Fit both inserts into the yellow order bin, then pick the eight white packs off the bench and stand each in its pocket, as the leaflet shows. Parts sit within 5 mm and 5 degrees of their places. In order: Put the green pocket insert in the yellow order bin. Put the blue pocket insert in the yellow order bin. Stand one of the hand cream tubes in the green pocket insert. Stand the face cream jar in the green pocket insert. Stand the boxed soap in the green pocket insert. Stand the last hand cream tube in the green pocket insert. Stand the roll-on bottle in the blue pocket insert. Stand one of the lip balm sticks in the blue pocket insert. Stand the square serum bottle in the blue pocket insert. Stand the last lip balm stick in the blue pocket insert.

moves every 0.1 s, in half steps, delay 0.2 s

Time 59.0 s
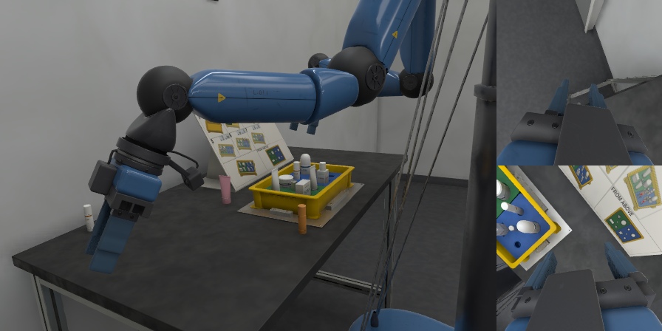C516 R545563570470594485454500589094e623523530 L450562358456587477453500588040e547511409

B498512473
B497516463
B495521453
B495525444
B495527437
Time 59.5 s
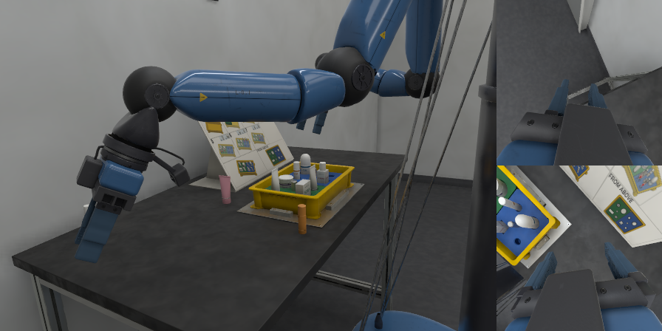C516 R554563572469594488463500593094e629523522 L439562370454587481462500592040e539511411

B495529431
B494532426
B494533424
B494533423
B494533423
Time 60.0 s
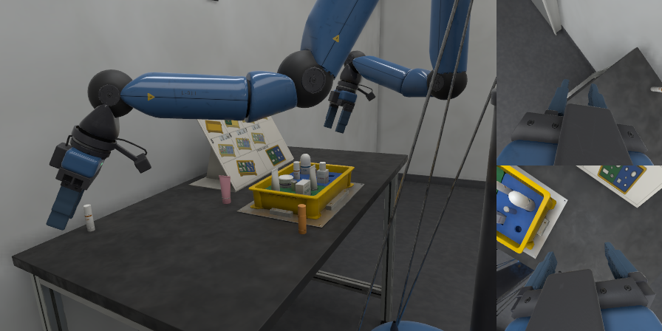C516 R577563570467594496488500599094e638523502 L415562404451587493487500599040e521511419

B494532426
B494530430
B495527436
R501500502498500501500 B495524444
B496521452
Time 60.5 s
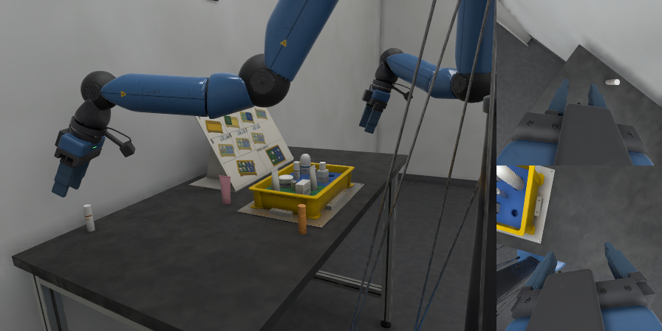C516 R602563561467594506516500599094e641523480 L399562447451587508515500599040e506511432

B496517461
R500500500 B497512472
B498507483
L503498501501500502500
hold
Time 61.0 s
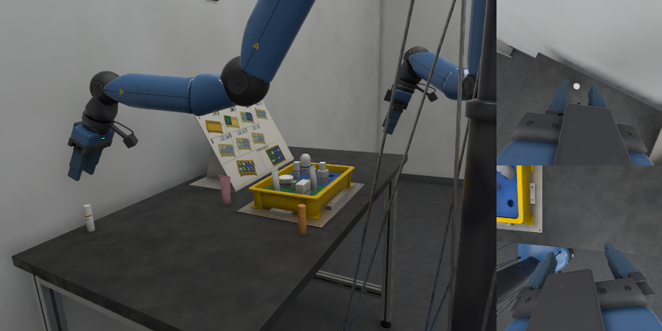C516 R613563553468594510531500595094e640523469 L396563471453587515530500595040e500511439

hold
hold
hold
L499504498
L498516497
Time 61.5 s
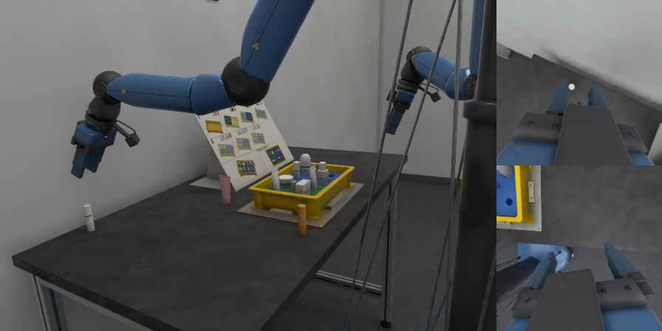C516 R614563553468594510531501595094e640523469 L397562473452586515530500595040e501511439

L498532492
L496548489
L495558487499498498500
L496550489
L497534490
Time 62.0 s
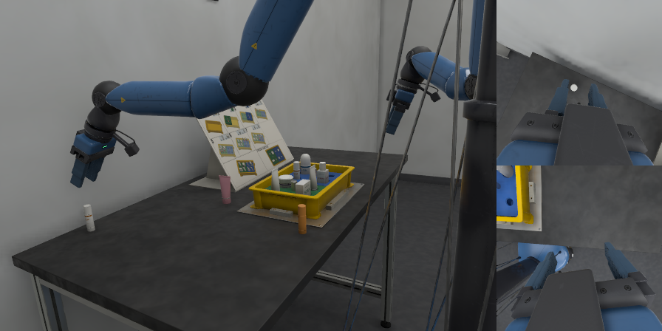C516 R614563553468594510531501595094e640523469 L396571471452587515530500595040e499511439

L499518494
hold
hold
hold
hold
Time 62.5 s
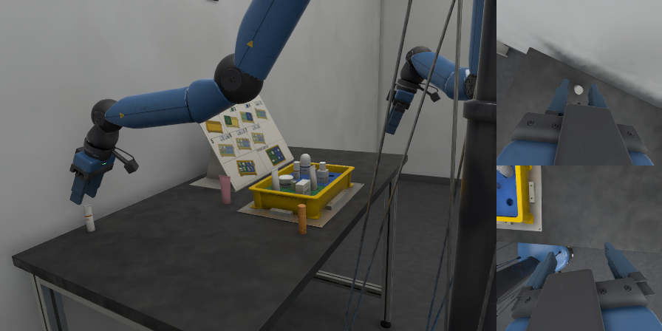C516 R614563553468594510531501595094e640523469 L395578469453587515530500596040e498510439

hold
L501500502
hold
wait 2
L503520501
L503542501
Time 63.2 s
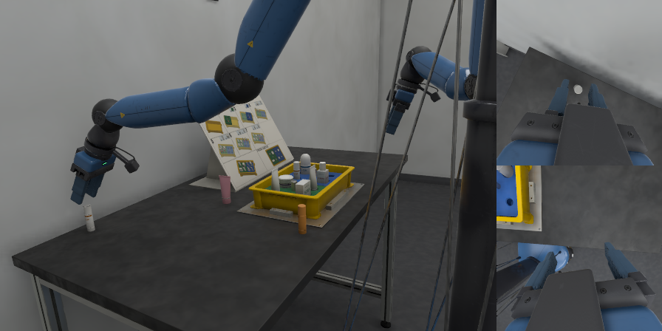C516 R614563553468594510531501595094e640523469 L395578469453587515530500596040e498510439

L500546500501502502500
L500538500501502502460
L500524500
L500510500
L500502500
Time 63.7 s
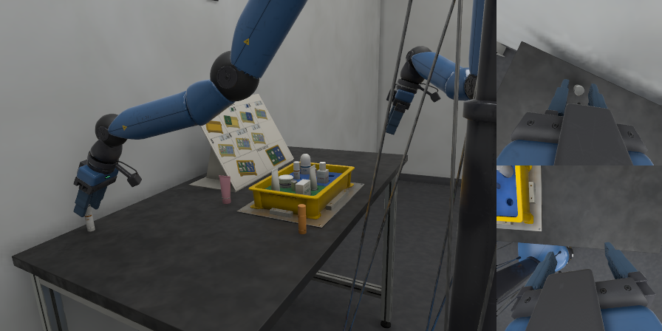C516 R614563553468594510531501595094e640523469 L396588469452587515530500595040e495508440

hold
hold
hold
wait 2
L503478501
L508454502500504500500
